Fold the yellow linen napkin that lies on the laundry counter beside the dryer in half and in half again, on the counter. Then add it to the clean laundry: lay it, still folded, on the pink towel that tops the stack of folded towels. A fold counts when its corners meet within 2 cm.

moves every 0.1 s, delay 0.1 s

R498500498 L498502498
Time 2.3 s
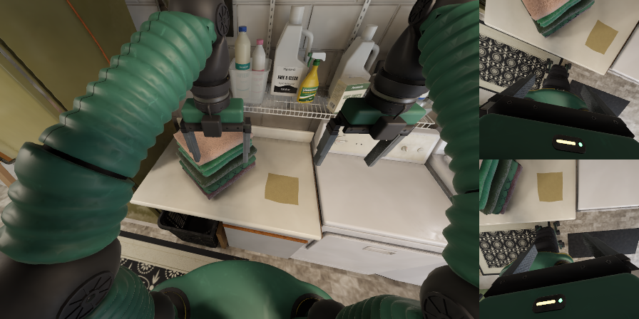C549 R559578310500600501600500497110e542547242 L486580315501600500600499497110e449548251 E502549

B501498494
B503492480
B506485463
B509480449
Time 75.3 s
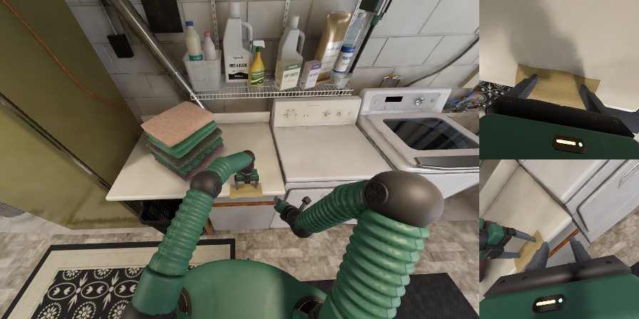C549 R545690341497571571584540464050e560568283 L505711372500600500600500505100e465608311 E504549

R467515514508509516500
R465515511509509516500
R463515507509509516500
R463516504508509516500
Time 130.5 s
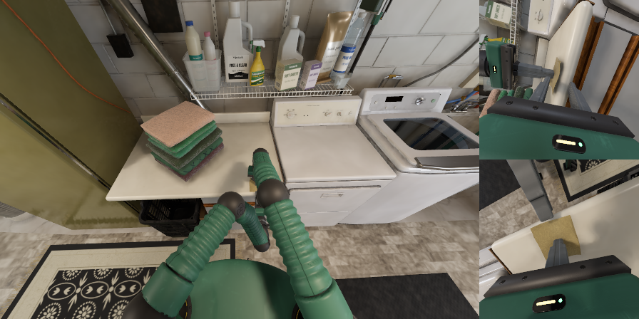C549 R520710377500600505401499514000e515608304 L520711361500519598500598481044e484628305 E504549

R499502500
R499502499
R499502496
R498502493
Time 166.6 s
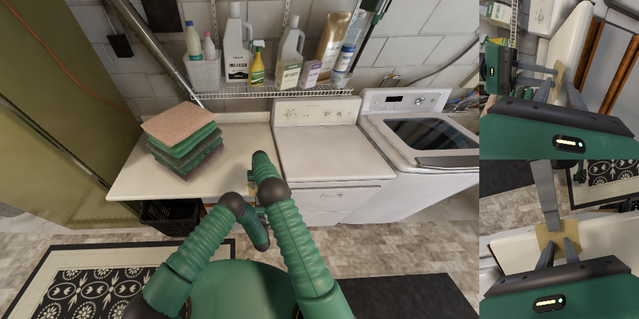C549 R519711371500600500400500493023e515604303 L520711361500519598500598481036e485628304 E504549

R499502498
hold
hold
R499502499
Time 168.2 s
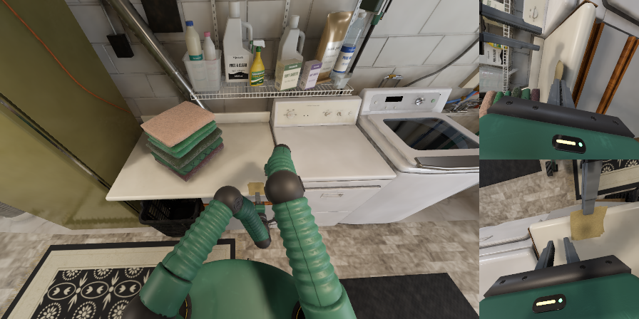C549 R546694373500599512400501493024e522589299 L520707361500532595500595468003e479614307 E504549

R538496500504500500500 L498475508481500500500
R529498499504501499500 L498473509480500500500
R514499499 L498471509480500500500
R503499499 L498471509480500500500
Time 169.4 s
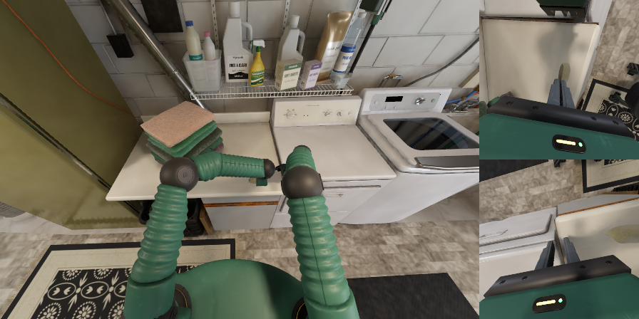C549 R561693374501599517400502494024e529586299 L520681371500591542500542409003e453588307 E504549

hold
L498500498500500500500
hold
hold
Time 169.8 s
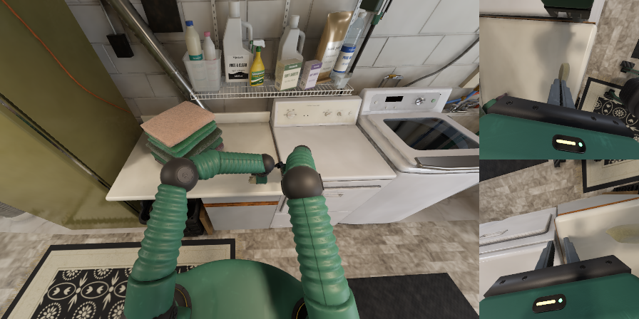C549 R561693374501599517400502494024e529586299 L520681371500591541500541409003e453588307 E504549

hold
hold
hold
hold
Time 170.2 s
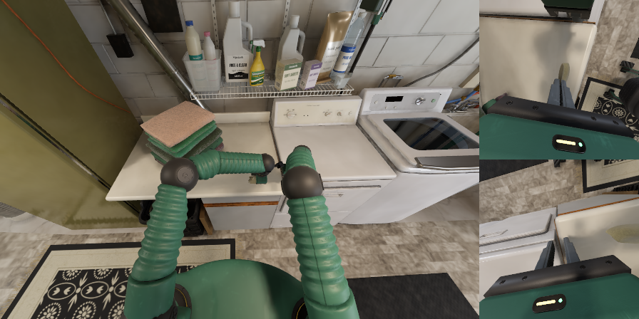C549 R561693374501599517400502494024e529586299 L520681371500591541500541409003e453588307 E504549

hold
hold
B507500500
B519500500
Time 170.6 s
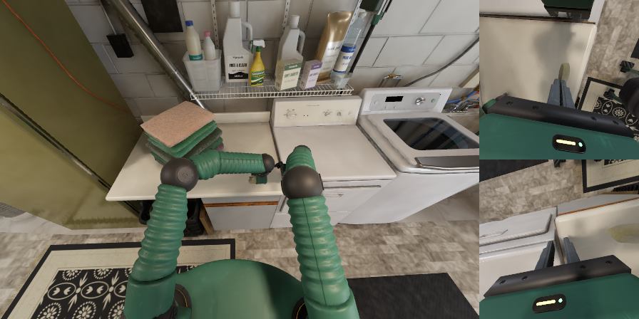C549 R561693374501598517400502494024e529587300 L520681371500591541500541409003e453588308 E504549

B533500500
B545500500
B554500500
B558500499
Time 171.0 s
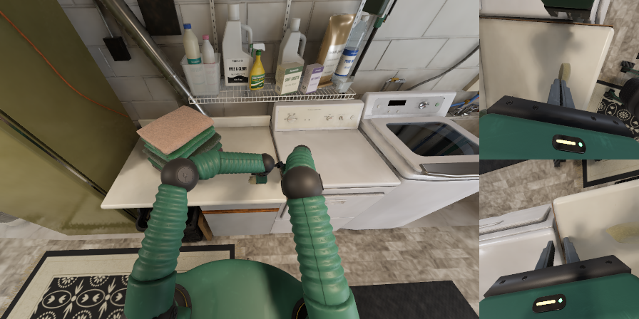C549 R561693374501598517400502494024e529587300 L520681372500591541500541409003e453589307 E504549

B559500499
B555500500
B547500500
B535500500
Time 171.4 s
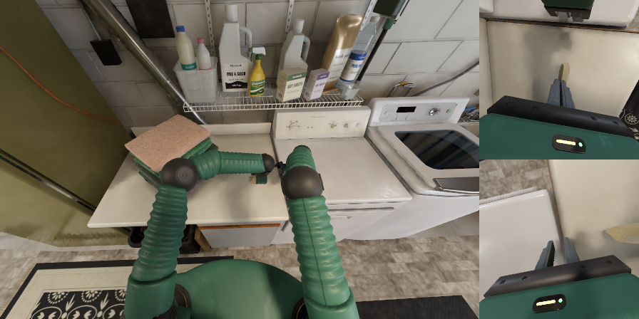C549 R561693373501599517400502494024e529586298 L520682370500591541500541409003e452588305 E504549

B522500500
hold
hold
hold
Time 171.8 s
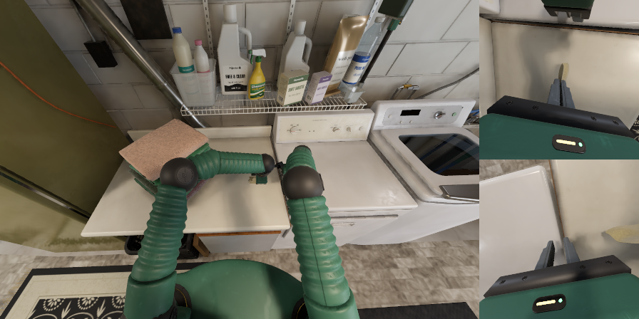C549 R561693373501599517400502494024e529586298 L520681370500591541500541409003e452588306 E504549

hold
hold
hold
hold
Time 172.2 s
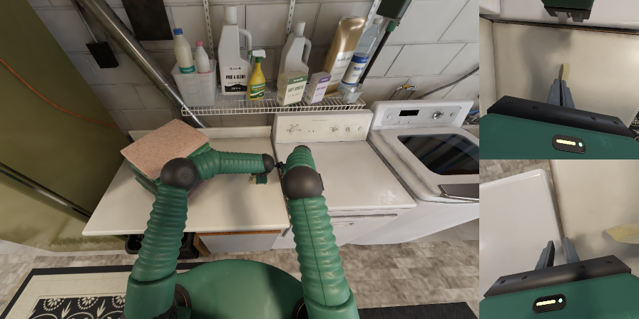C549 R561693373501599517400502494024e529586299 L520681371500591541500541409003e453588306 E504549

hold
L498500497
hold
hold
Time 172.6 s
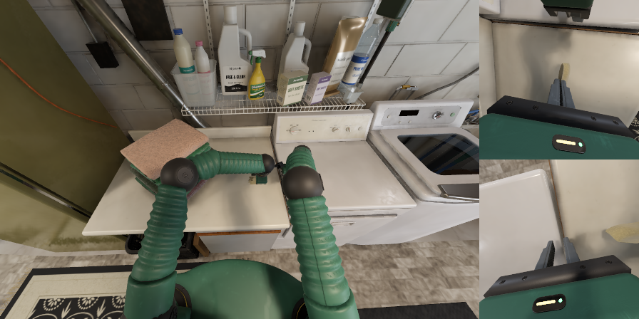C549 R561693374501599517400502494024e529586299 L520681371500591541500541409003e453588307 E504549

hold
hold
L497491499
L496482499
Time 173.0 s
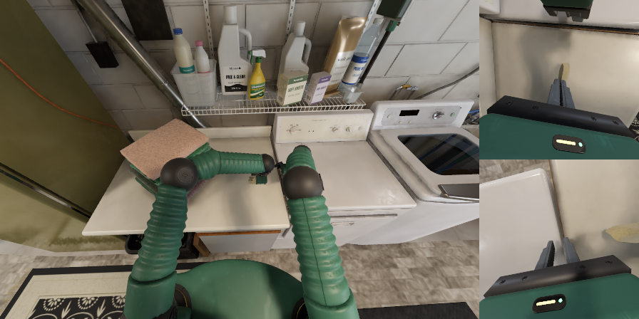C549 R561693374501599517400502494024e529586299 L520680371500591541500541409003e452588306 E504549

L494473500
L493467500
L492458501
L491451502e508492494
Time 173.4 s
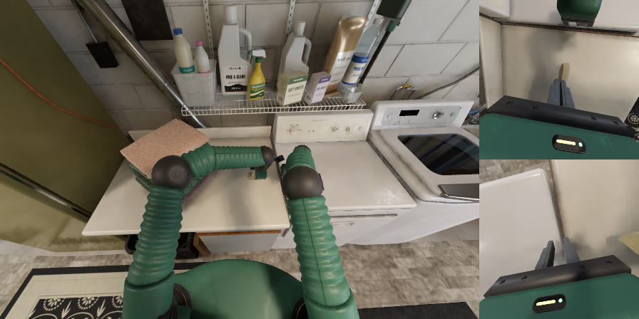C549 R561693374501599517400502494024e529586299 L518666371500591541500541409003e449581303 E504549

L491447502e509493494
L490447502e511493494
L490446502e514493493
L489447502501499500500e516494493
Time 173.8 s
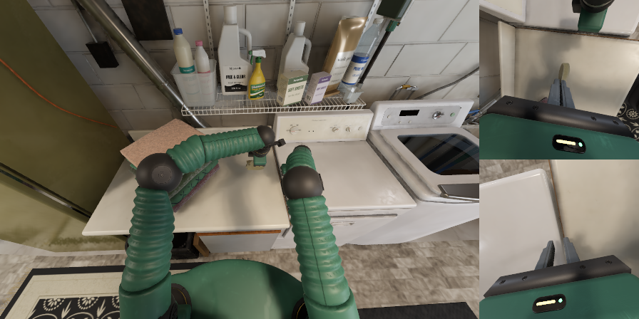C549 R561693374501599517400502494024e529586299 L515644372500591541499541409003e446575298 E504549

L486448503502499500500e516494493
L483449504503498500500e516495494
L480450505503498500500e516496495
L476452506503499501500e515497496
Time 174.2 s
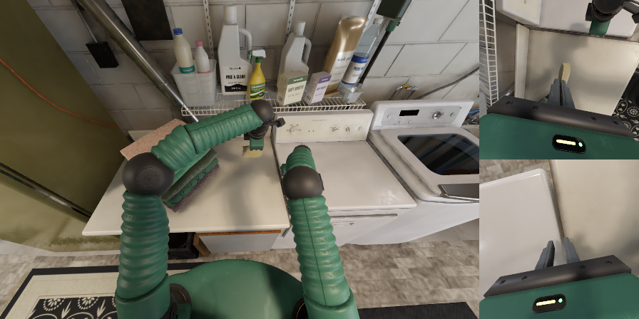C549 R561693374501599517400502494024e529586299 L510622375499590544501544410003e445569293 E504549

L471455509503499501500e514499497
L465460511504498500500e510499498
L459467513504498500500e506501500
L454473514503498500500
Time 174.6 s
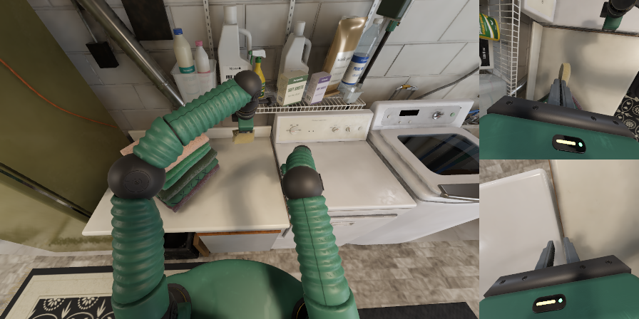C549 R561693374501599517400502494024e529586299 L497604379498587548503549413003e441566290 E504549

L451481516503499500500
L449489517504499500500
L447495518504498500500
L447500517503498500500
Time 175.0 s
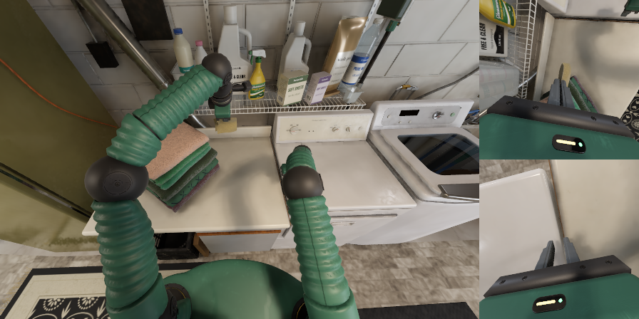C549 R561693374501599517400502494024e529586299 L477598387497585552504552415003e434565288 E504549

L447503516503499500500e489505503
L446504515504499501500e487504502
L445505513504498501500e487504501
L446506511503498500500
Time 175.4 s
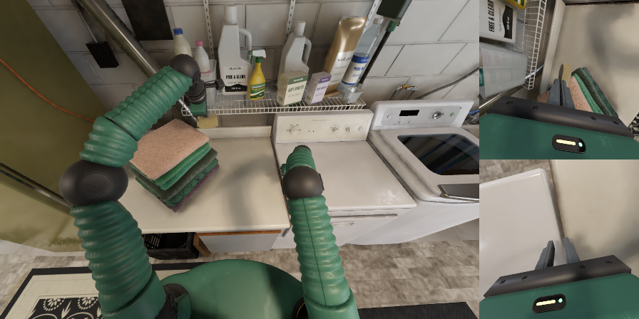C549 R561693374501599517400502494024e529587299 L455599394495583556506556418003e423566286 E504549

L446506510503499500500
L446507510504499500500
L445508508504498500500
L446508507504498500500
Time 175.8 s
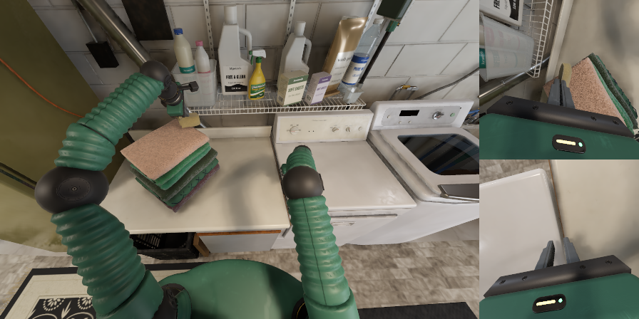C549 R561693374501599517400502494024e529587299 L433601398494580560507560420003e414568283 E504549

L448507505503499500500
L452508504503499500500e489506499
L460507503503498500500e492504498
L468506502504498500500e496500497
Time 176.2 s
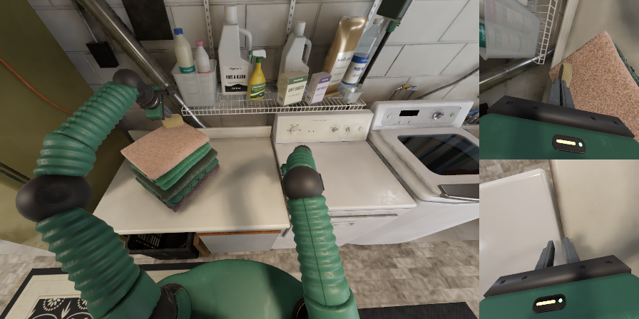C549 R562693374501599517400502494024e530587299 L414604401493577563509564423003e406572282 E504549

L476504501504498501500e499497495
L482503500503499501500e501497496
L490502499502499500500e505495499
Le508495501
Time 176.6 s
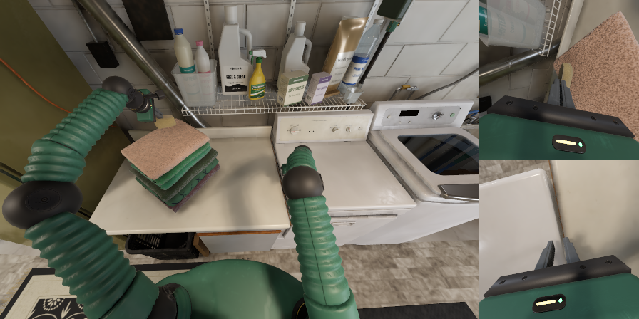C549 R562693374501599517400502494024e530587299 L407605401491574566510567426003e403572279 E504549

hold
R499500499
hold
hold
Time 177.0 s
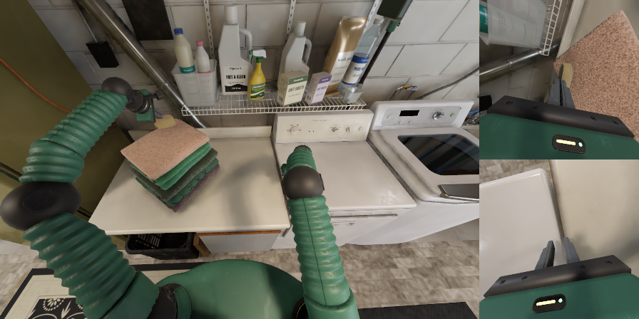C549 R562693374501599517400502494024e530587299 L407605401491574566510567426003e402572279 E504549

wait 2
L498505502501500500500
L498510504502501500500
L498514502504501501500
L498515498505500501500
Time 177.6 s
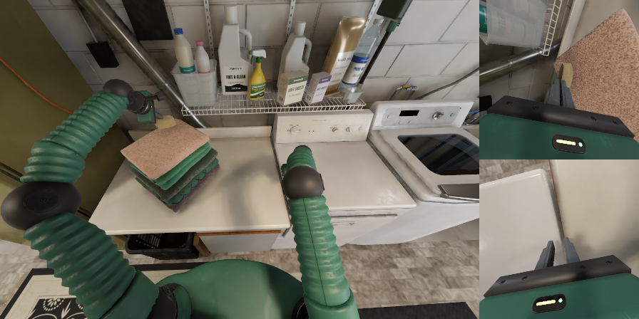C549 R562693374501599517400502494024e530587299 L407608403491573568509568428003e401573278 E504549

L499515492506500500500
L500514487506500500500
L500514483507500501500
L501515480507500501500
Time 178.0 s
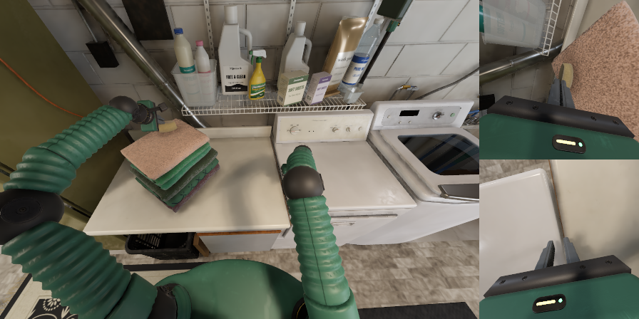C549 R562693374501599517400502494024e530587299 L407614399490567574509575434003e400568269 E504549

L502516477506501500500
L502516476505501500500
L501516476504500500500
L501515477503500500500
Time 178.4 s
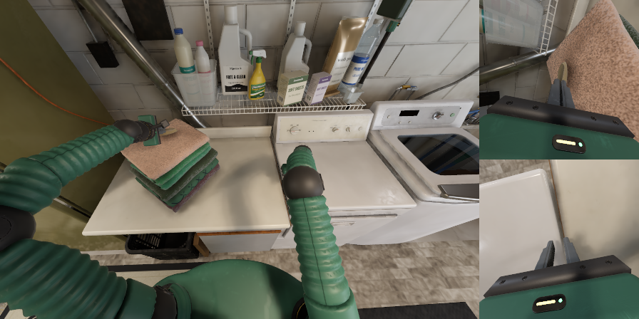C549 R562693374501599517400502494024e530587299 L408620390489559580508581441003e406559259 E504549

L500510485502500500500
hold
L498501499
hold
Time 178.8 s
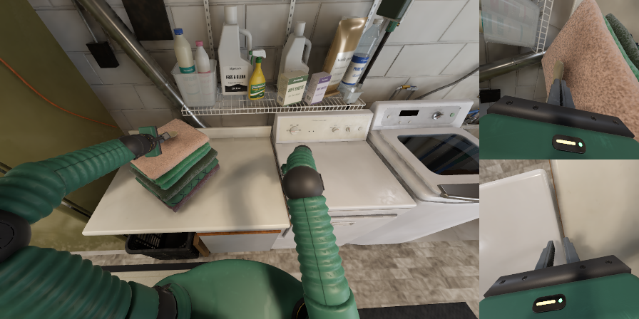C549 R562693374501599517400502494024e529587300 L409623386489557581508582443003e411556258 E504549

hold
hold
hold
L498498499
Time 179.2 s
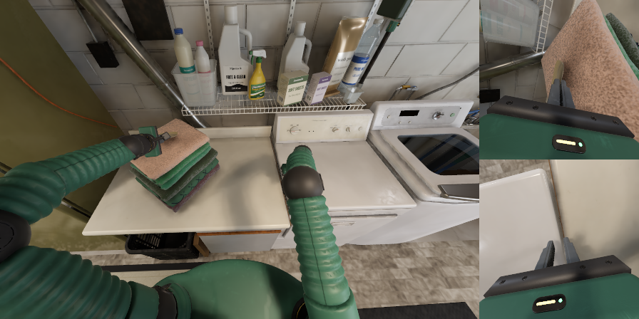C549 R562693374501599517400502494024e530587299 L409623385489557581508582443003e411556258 E504549

hold
hold
hold
L499505494
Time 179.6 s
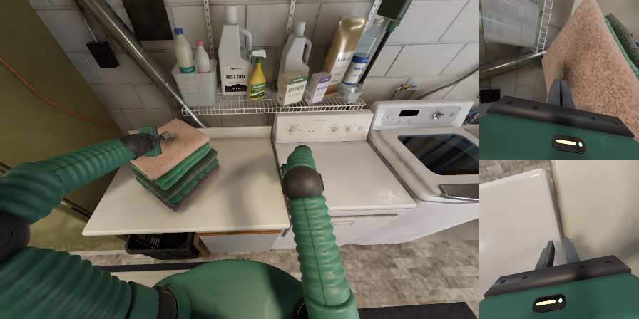C549 R562693374501599517400502494024e530587299 L409623385489557581508582443003e411556257 E504549

L500510488e523489497
L501511487e520491495
L502509490501500500500e513494496
L502508494e507497498
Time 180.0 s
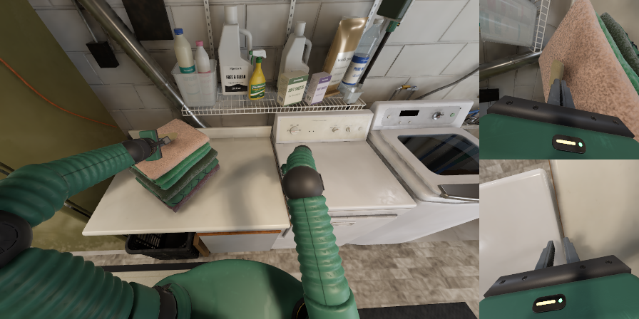C549 R562693374501599517400502494024e530587299 L410626382489557581507582444003e415554256 E504549

L502507496e503498498
L501506497e505498499
L500504498500501500500e509496500
Le512495501
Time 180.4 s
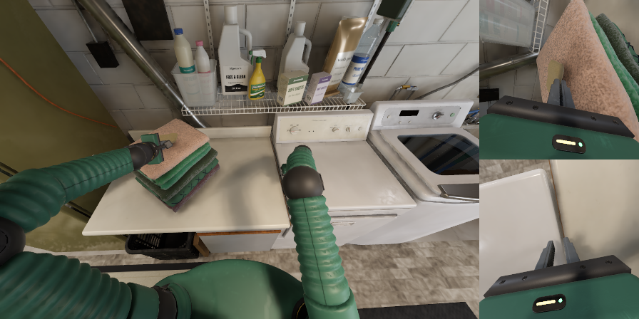C549 R562693374501599517400502494024e530587299 L411628381489556582507583445003e412555255 E504549

L499503498
hold
L499502498499500499512
L500499498
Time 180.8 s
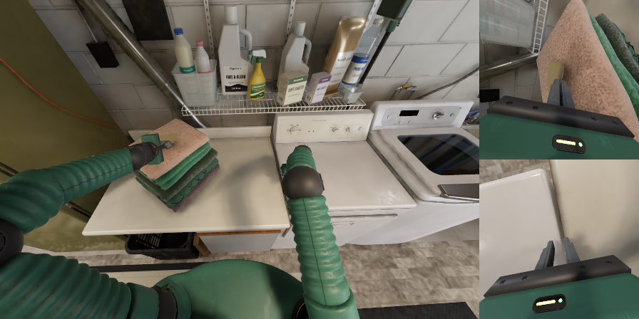C549 R562693374501599517400502494024e530587299 L411628381489556582507583445003e413555255 E504549

L500496497
L500497496
L500499494
L499500492
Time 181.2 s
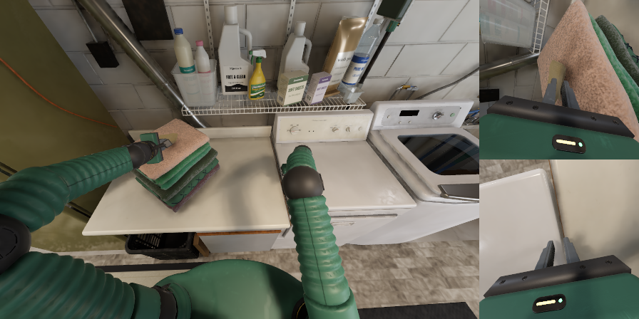C549 R562693374501599517400502494024e530587299 L411626380489556582507583444015e418552254 E504549

L499501489
L499501486
L499500481499500500500
L498498477496500499500e563484491
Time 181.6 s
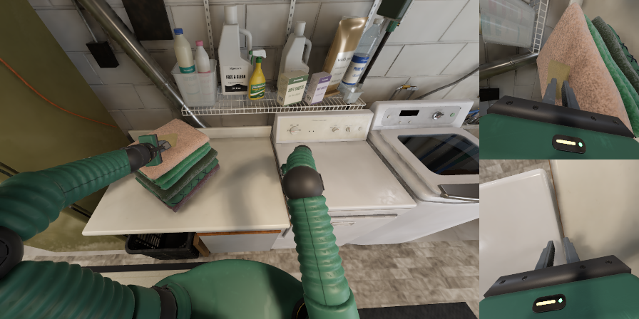C549 R562693374501599517400502494024e530587299 L412625375489556582508583444015e420551249 E504549

L495490474495500499500e575485490
L491479473494500499500e565490484
L486479472492500499500e547495484
L481478473490500498500e534498486
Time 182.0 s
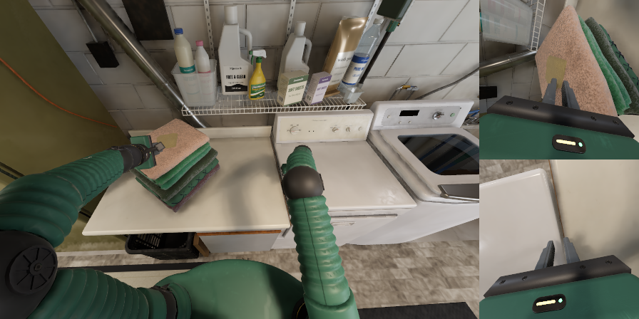C549 R562693374500599517400502494024e529587299 L409619366490562578508578438015e440547246 E504549

L478480476490499498500
L480484483492500499500
L485490490495500499500
L492496495497500500500
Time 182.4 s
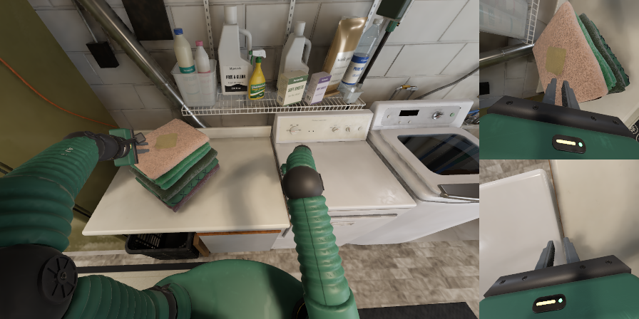C549 R562693374501599517400502494024e529587300 L403611358491571570510570430015e442547245 E504549

L497500498499500500500
L499501499
hold
hold
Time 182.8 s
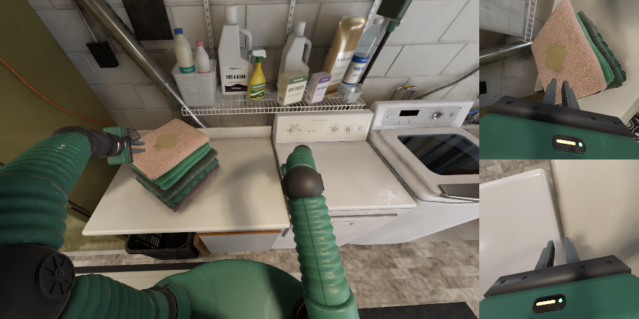C549 R562693374501599517400502494024e530587300 L402610357491572568510569428015e442547245 E504549

hold
L499501500
L499502500
hold
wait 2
